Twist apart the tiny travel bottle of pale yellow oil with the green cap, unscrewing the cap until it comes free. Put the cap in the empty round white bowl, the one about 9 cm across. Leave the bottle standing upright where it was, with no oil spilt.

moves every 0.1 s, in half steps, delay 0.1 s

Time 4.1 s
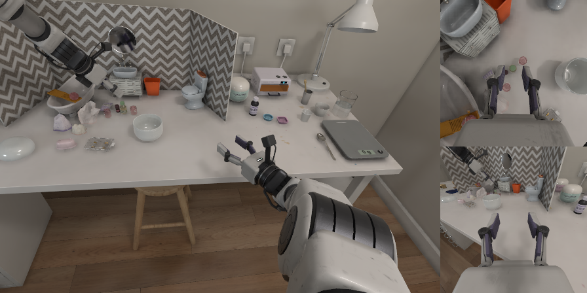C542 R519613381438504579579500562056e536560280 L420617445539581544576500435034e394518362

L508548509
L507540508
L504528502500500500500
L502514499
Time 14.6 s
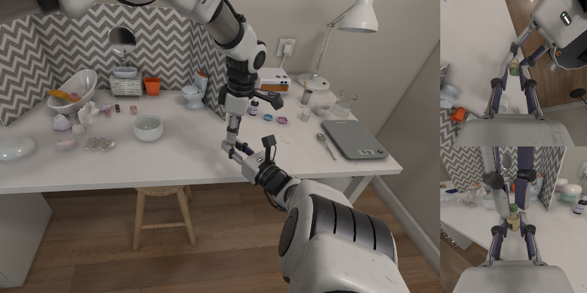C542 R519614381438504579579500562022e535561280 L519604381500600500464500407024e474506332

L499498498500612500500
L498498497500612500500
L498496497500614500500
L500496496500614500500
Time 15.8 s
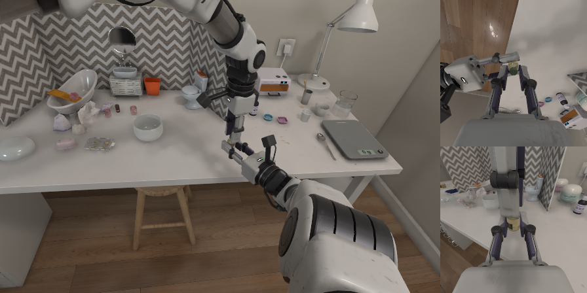C542 R519614381438504579579500562022e535561280 L520604381500600500470500595024e474506332

L499498498500614500500
L499498498500612500500
L498498497500612500500
L498498497500614500500
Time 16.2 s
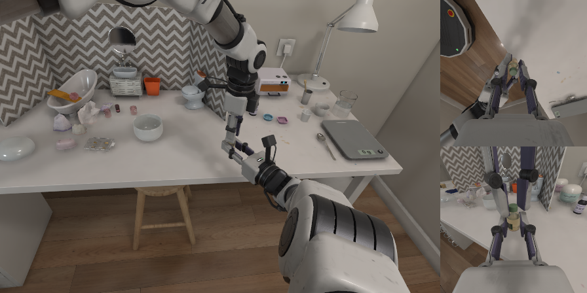C542 R519614381438504579579500562022e535561280 L520604381500600500549500587024e474506332

L498498497500614500500
L501498497500614500500
L501498497500600500476
L498498497500556500500
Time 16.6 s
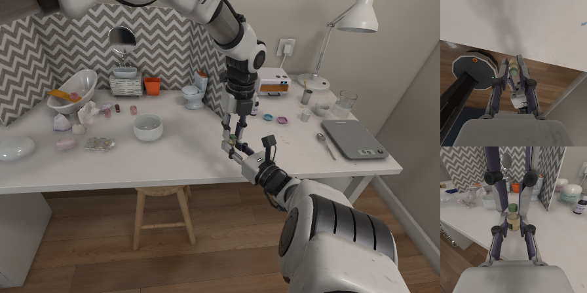C542 R519614381438504579579500562022e535561280 L520604381500600500597500522024e474506332

L498498497500518500500
hold
L498498497502486499500
L498498497502446499500
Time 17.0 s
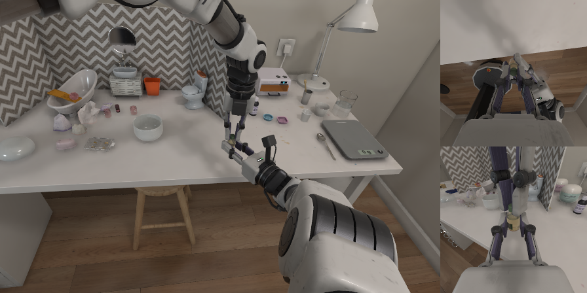C542 R519614381438503579579500562022e535561280 L520604381500600500600500497013e474506332

L499498498500408500500
L501498497500390500500
L501498497500386500500
L498498497500388500500
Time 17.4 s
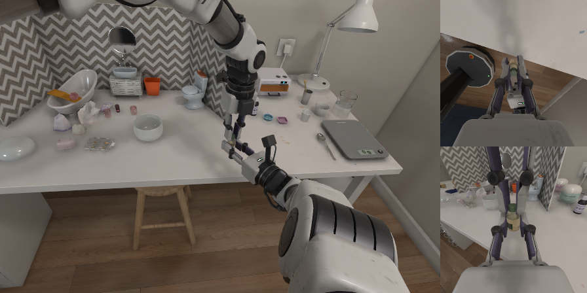C542 R519614381438504579579500562022e535561280 L520604381500600500586500551013e474506332

L498496497500386500500
L499496498500386500500
L499498498500386500500
L499498498502388499500
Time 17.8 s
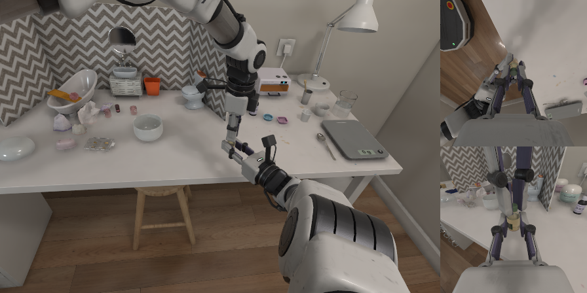C542 R519613381438504579579500562022e535560280 L519604381500600500521500598013e474506332

L499498498502386499500
L501496497500388500500
L501496497500386500500
L499498498502388499500
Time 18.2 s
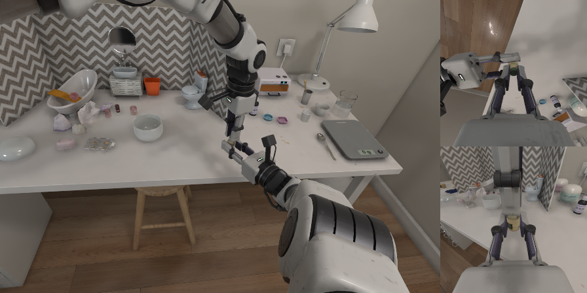C542 R519613381438504579579500562022e535561280 L519604381500600500443500582013e474506332

L499498498502388499500
L499498498502388499500
L499498498502388499500
L499498498502388499500
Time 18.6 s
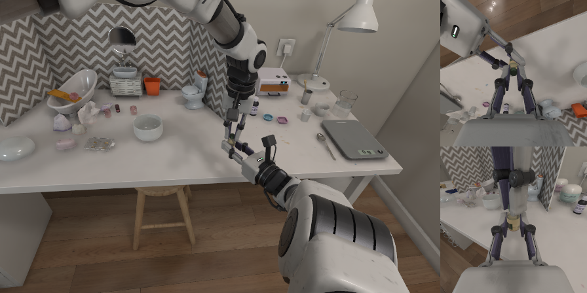C542 R519614381438504579579500562022e535561280 L519604381500600500401500515013e474506332

L499498498502386499500
L499498498500386500500
L499496498500388500500
L499498498502388499500
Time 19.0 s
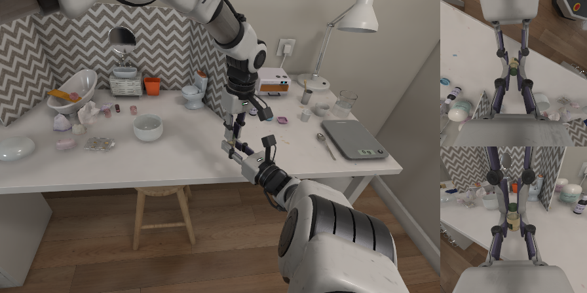C542 R519614381438504579579500562022e535561280 L519604381500600500422500437013e474506332

L499498498502388499500
L500498496502388499500
L501496497502388499500
L499494498501388502500
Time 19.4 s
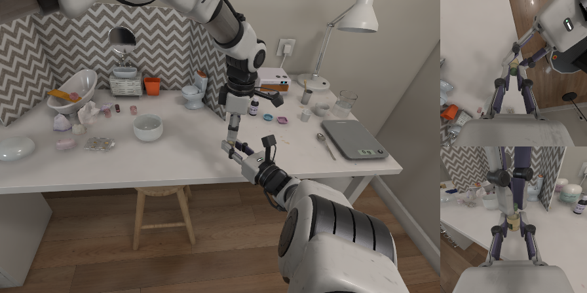C542 R519614381438504579579500562022e535561280 L519604381500600500493500400013e474506332

L498494497500400500500
L498492497500442500500
L498492497
hold
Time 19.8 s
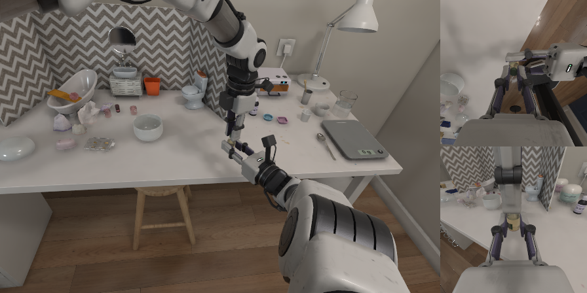C542 R519614381438504579579500562022e535561280 L519603381500600500555500417013e474505332

hold
L498482497
L493468500
L469468514502504499500
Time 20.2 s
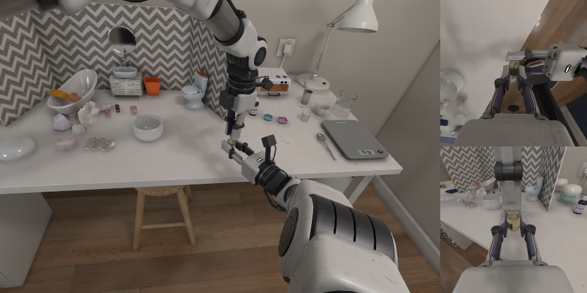C542 R519614381438504579579500562022e535561280 L519602381500600500556500417013e473504332

L439480527501510502500
L420496538498516501500
L412512544497518502500
L409520547496518500500
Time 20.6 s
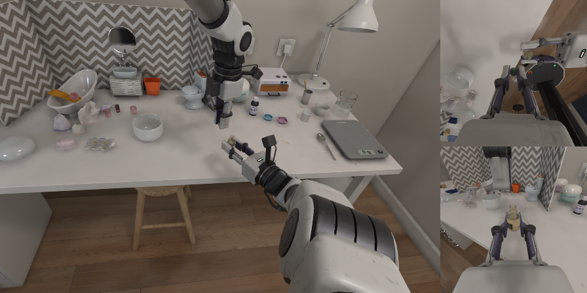C542 R519613381438503579579500562022e535561280 L509597386500600500550500413013e467498335

L410522545496518500500
L410524545497518499500
L412524544500518500500
L410524545502518499500
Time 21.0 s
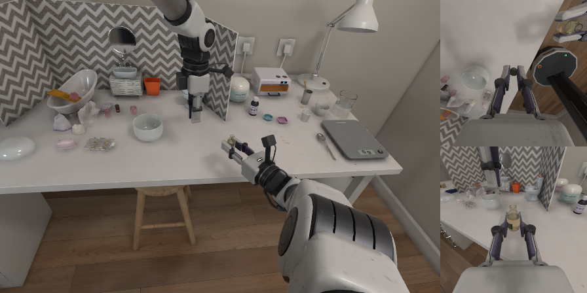C542 R519614381438504579579500562022e535560280 L490602397501600496538496408013e454500345

L410524545502518499500
L408524546502520499500
L409524547504520500500
L413530545505520501500
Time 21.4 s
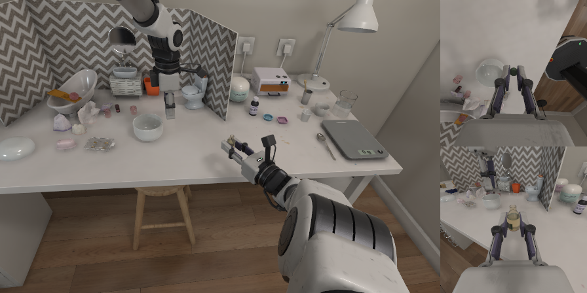C542 R519614381438504579579500562022e535560280 L471608407502600496525496403013e441504353

L423534539505518501500
L441532530507516503500
L458526520505514504500
L479512508
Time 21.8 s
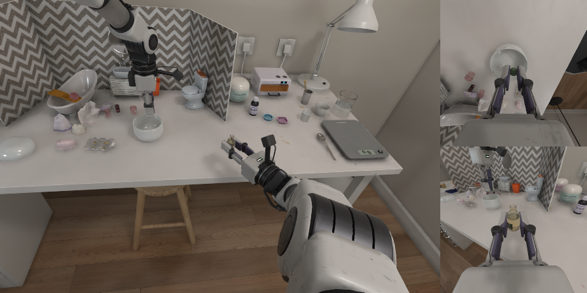C542 R519614381438504579579500562022e535560280 L455615416501600499512499401013e431510358

hold
L501496497
hold
L501500497
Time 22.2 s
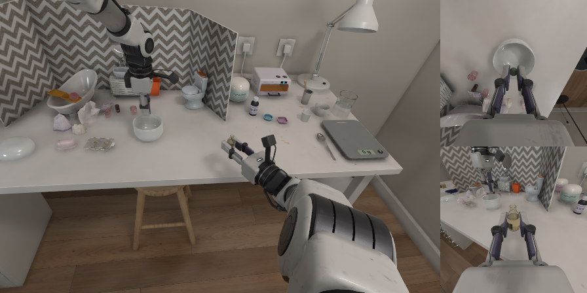C542 R519614381438504579579500562022e536561280 L452617417500600500509500400013e431512359

L502514496
L504532495
R499496494 L502550496
L501560497
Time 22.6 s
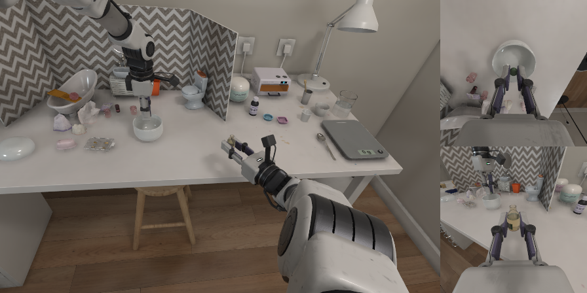C542 R519614381438504579579500562022e535561280 L453621417500600500509500400013e432515359

L500560496
L500552496
L500536496
L500522496
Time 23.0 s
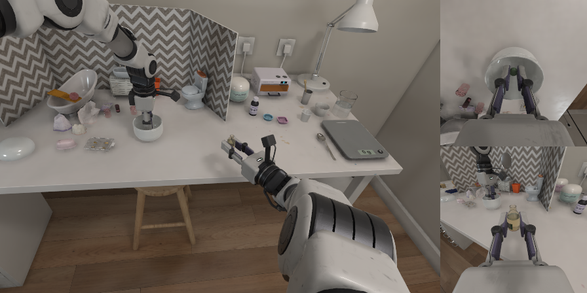C542 R519614381438504579579500562022e535560280 L453633417500600499509499400013e434527360

L500510496
L500502496502500499500
hold
hold
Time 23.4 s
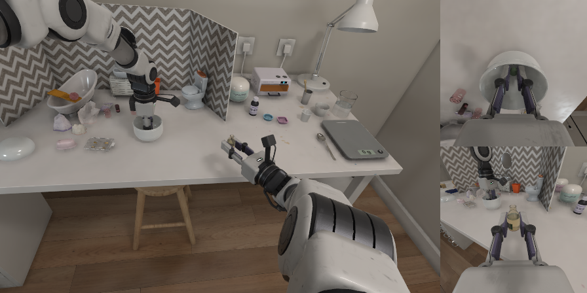C542 R519614381438504579579500562022e535560280 L453637417500600500509500400013e434530360

L498496497500500500514
L499496498500500500508
hold
L500498496
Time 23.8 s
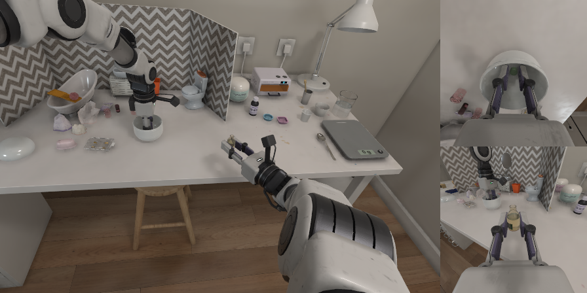C542 R519614381438504579579500562022e535560280 L453637417500600500509500400025e434529360

L500494496
L500478496
L501456495
L502426496501498497500
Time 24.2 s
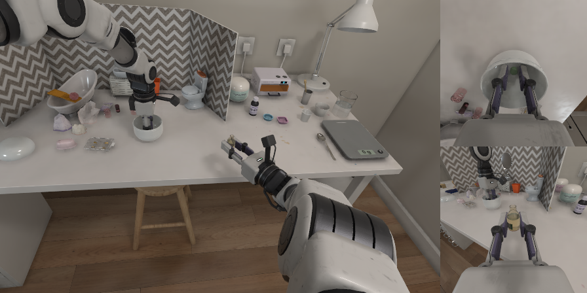C542 R519614381438504579579500562022e535560280 L453635417500600500509500400021e434528360

L502404496498496489500
L508392493497490472500
L519394484494484455500
L540406469494486450500
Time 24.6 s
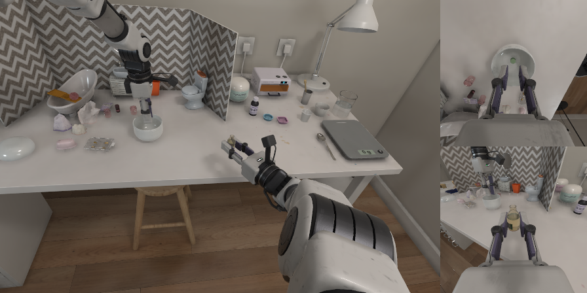C542 R519614381438503579579500562022e535560280 L454618416510600500512499401021e428512359

L561422454494494455503
L581444444494500462500
L592460440495502468506
L594470439496504474500
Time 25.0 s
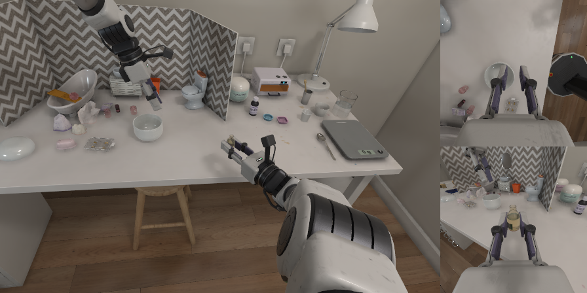C542 R519613381438504579579500562022e536561280 L466602408540591498517490402024e419497357

L591472438498504478500
L591472438500504481500
L595474436504506484500
L593478437507506489500
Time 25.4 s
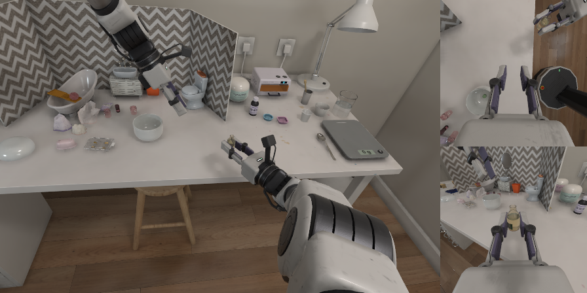C542 R519614381438504579579500562022e535561280 L485596396554584496512487402028e428491352

L594482439509506492500
L594496443513508495500
L593514453515508498500
L579536469512504497500
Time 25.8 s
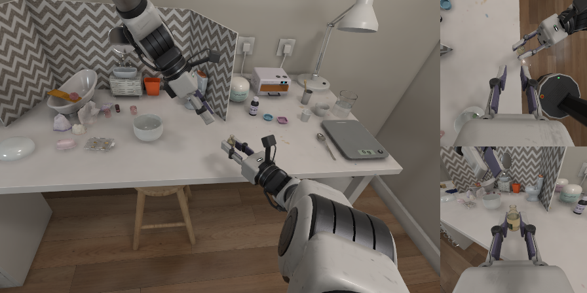C542 R519613381438504579579500562022e535560280 L504593384558582499507494400028e444487344

L561550485508502498500
L540544497
L523530500502500499472
L512514497
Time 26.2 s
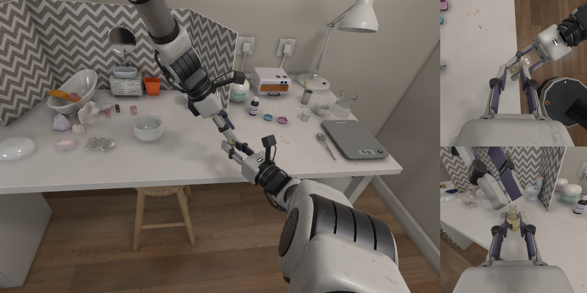C542 R519614381438504579579500562022e535560280 L518602381558582503505500400028e457494341

L504504495
hold
hold
hold
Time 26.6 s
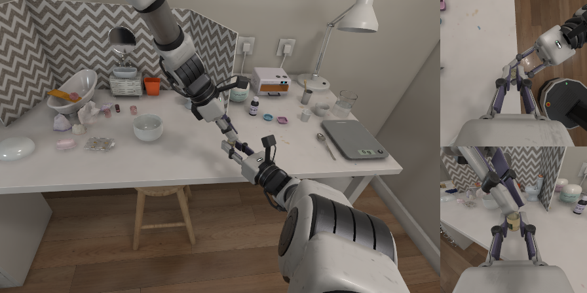C542 R519614381438504579579500562022e535560280 L519604381558582503505500400010e459496341

R499496494500500500530
hold
hold
hold
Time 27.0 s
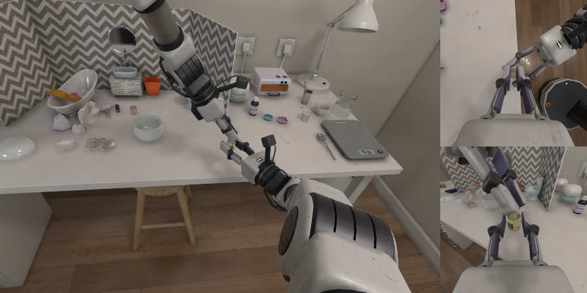C542 R519613381438504579579500562042e535560280 L519604381558581503505500400010e459496341

hold
hold
L495498503
L484498516
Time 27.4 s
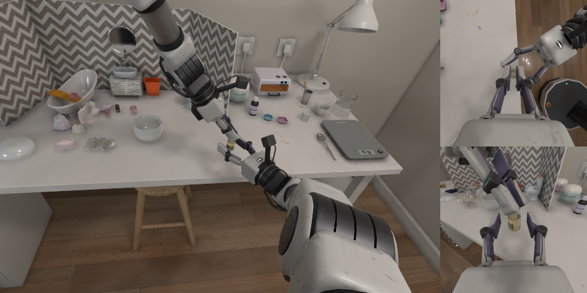C542 R519613381438504579579500562052e535560280 L519604381558581503505500400010e459496341

L468498533500498500500
L454500551500492500500
L441500561501486502500
L429502564499482503500
